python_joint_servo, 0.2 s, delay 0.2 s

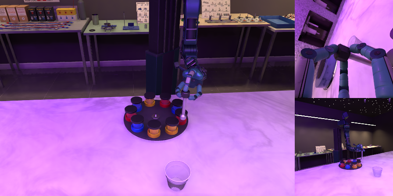R joints 42 5 87 -141 -37 -46, 416 -437 215, 38 -91 -17, -7 16 -98, 29, tips 0 -23 153, 20 11 152, -21 12 152. Torso joints 814. Base. Camera 855 -1058 671, -62 57 -54, 68 73 0
arm.servo_j([0.724, 0.081, 1.526, -2.467, -0.649, -0.803])
arm.gripper.move(0.029)
arm.move_thumb(0.000, -0.023, 0.153)
arm.move_index(0.020, 0.011, 0.152)
arm.move_middle(-0.021, 0.012, 0.152)
torso.move(0.814)
base.move(0.000, 0.000, 0.000)

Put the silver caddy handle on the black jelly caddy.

arm.servo_j([0.734, 0.071, 1.544, -2.469, -0.640, -0.796])
arm.gripper.move(0.015)
arm.move_thumb(0.000, -0.003, 0.144)
arm.move_index(-0.001, 0.001, 0.141)
arm.move_middle(-0.003, 0.002, 0.144)
base.move(-0.010, 0.000, 0.000)
